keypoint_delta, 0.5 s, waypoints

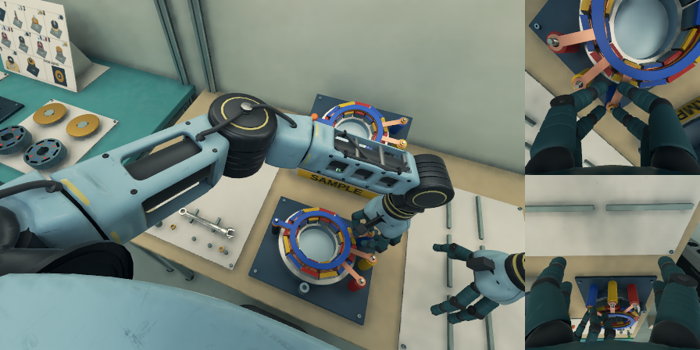R 380 543 99, -24 97 10, -38 0 -92, 112, tips 19 -66 132, 19 66 131, -19 66 131, -19 -66 131. L 245 554 203, -7 100 -3, -47 0 88, 11, tips 19 13 131, 19 -13 131, -19 -17 132, -19 8 128. Base. Camera 1530, 0 83 55, 100 0 0

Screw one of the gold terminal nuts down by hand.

R501501501500499500500499500t500500500i500500500m500500500r500499500 L501502502490499514507499482t500509500i500491500m500495499r500536504 B500500500
